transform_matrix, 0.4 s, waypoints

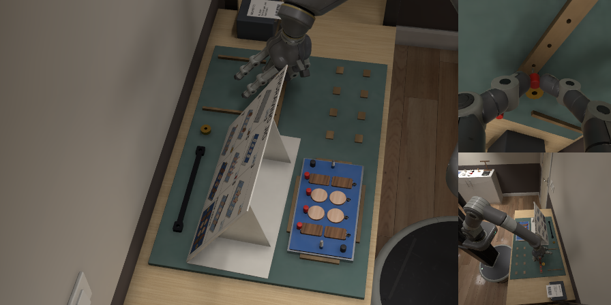R 659 -39 68, 18 -9 -98, 68 73 6, 8, tips 0 -16 176, 30 115 165, 0 15 178, -30 115 165. Base. Camera 86 1221 1487, 32 -53 -78, -88 -47 -4
matrix: -0.710 0.680 0.183 0.659 0.677 0.731 -0.088 -0.039 -0.193 0.061 -0.979 0.068; gripper: 0.008; thumb: 0.000 -0.016 0.176; index: 0.030 0.115 0.165; middle: 0.000 0.015 0.178; ring: -0.030 0.115 0.165
base: 0.000 0.000 0.000

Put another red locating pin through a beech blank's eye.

matrix: -0.710 0.680 0.182 0.626 0.677 0.731 -0.088 -0.025 -0.193 0.061 -0.979 0.086; gripper: 0.000; thumb: 0.000 -0.009 0.173; index: 0.030 0.102 0.173; middle: 0.000 0.003 0.173; ring: -0.030 0.104 0.173
